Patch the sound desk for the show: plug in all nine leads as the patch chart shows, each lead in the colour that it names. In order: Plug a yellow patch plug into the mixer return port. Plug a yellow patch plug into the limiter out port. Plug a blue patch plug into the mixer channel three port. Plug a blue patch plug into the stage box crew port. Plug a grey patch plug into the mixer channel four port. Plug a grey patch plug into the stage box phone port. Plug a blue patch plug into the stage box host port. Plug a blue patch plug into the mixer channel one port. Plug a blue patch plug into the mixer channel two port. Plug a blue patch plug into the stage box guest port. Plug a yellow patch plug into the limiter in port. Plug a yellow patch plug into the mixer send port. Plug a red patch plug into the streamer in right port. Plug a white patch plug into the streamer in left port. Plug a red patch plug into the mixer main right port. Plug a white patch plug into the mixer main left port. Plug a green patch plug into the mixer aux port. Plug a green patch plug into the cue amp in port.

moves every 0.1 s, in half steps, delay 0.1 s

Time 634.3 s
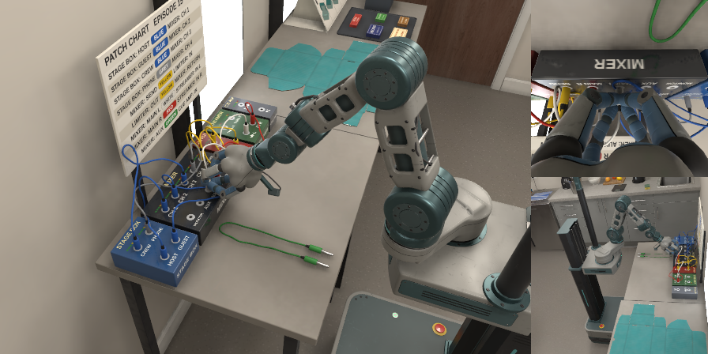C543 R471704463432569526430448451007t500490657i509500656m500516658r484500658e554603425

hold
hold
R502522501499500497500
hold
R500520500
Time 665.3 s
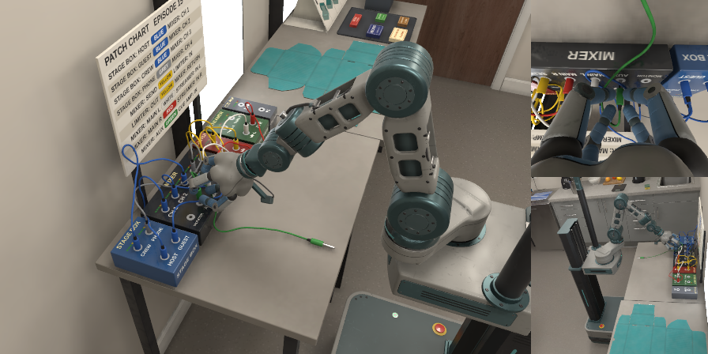C543 R467700452434571526428452450023t500479657i520500658m500521658r479500657e556602417

Rt500505500i495500500m500495500r505500500
Rt500505500i495500500m500495500r506500500
Rt500505500i495500500m500497500
Rt500505500i495500500m500500499r500500499
Rt500505500i495500500m500500499r499500499
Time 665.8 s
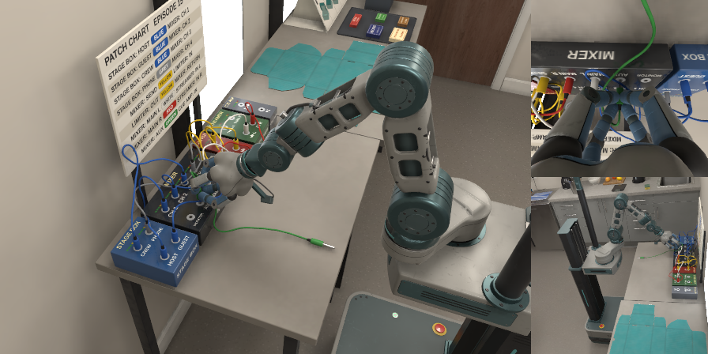C543 R467700452434570526428452450011t500487658i513500658m500517658r484500659e556602417

Rt500505500i494500500
Rt500506500i494500500
Rt500504497i494500496m500494497r507500497
Rt500505496i491500494m500491496r509500496
hold
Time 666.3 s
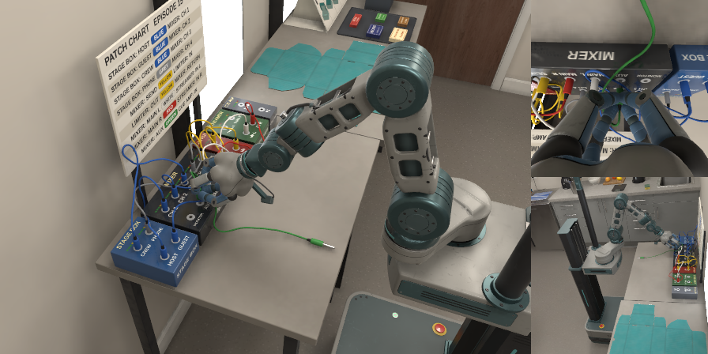C543 R467700452434571526428452450008t500490658i511500659m500517657r484500657e556602417

Rt500507497i489500495m500491497r509500497
hold
hold
Rr509500496
R498508499
R498514499
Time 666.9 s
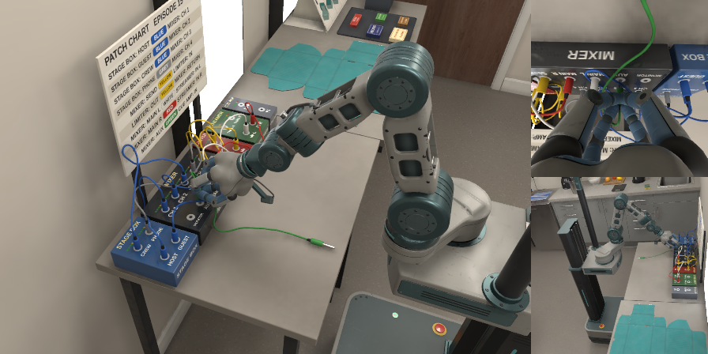C543 R467700452434570526428451450006t500490658i510500659m500516658r485500658e556602417

R500516500
R500514500
R500514500
R499516502
R500518500
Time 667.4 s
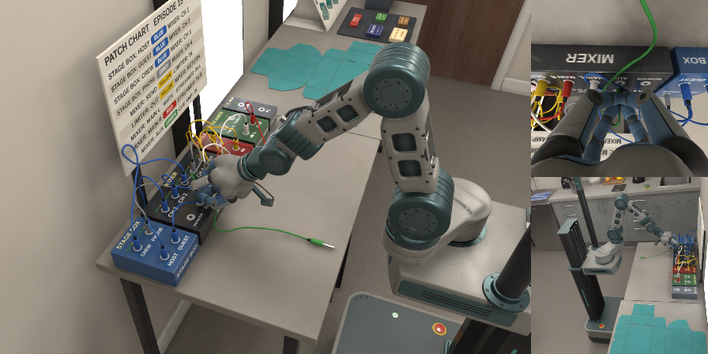C543 R467702452433570526429451450006t500490658i510500659m500516658r485500658e555602418

R500518500
R500518500
R500520500
hold
R500516500
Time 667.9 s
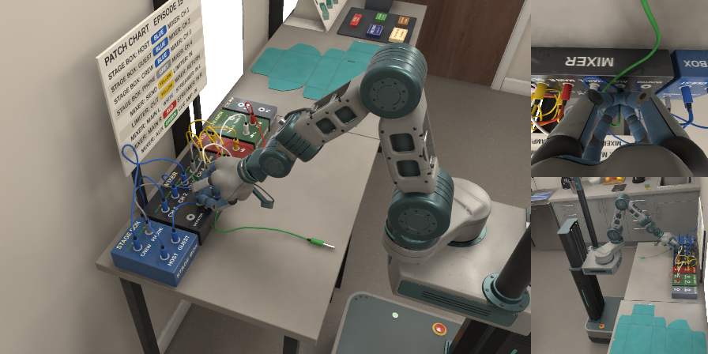C543 R467703452433570526429451450006t500490658i510500659m500516658r485500658e554603418

R500518500
R500518500
R500518500
R500516500
R500516500
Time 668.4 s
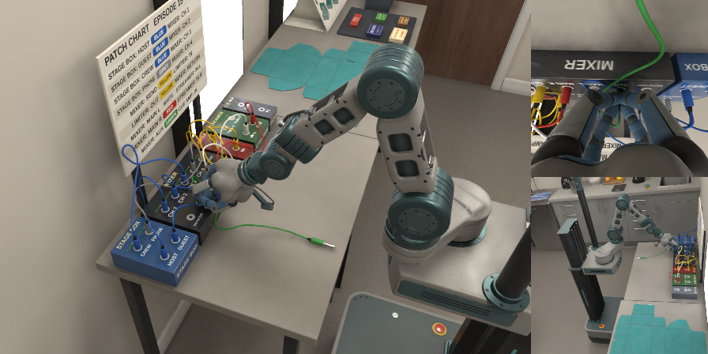C543 R467705452433570527429451450006t500490658i510500659m500516658r485500658e553603419

R500520500
R500520500499500497500
R500522500
hold
R500522500
